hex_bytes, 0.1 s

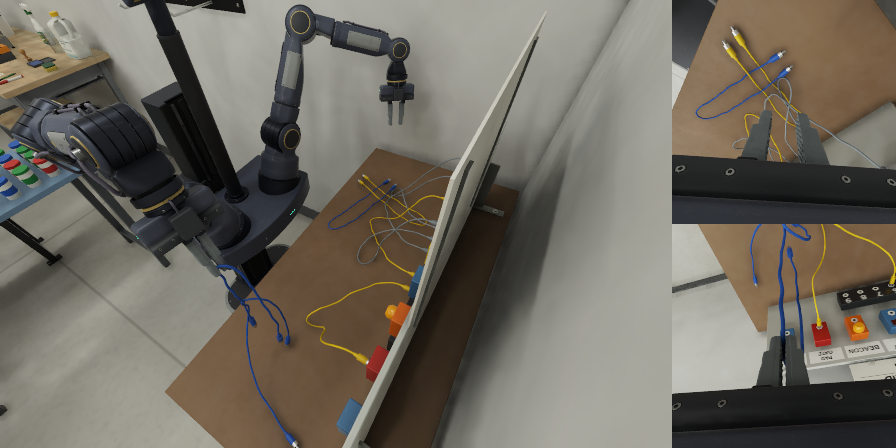R -218 402 267, 31 91 -27, 66 0 75, 3. L 177 595 989, 1 95 -30, 100 0 3, 25. Base. Camera 1652, -5 76 65, 100 6 0

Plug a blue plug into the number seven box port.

800800800800800800FFF800800800800800800C6A800800800
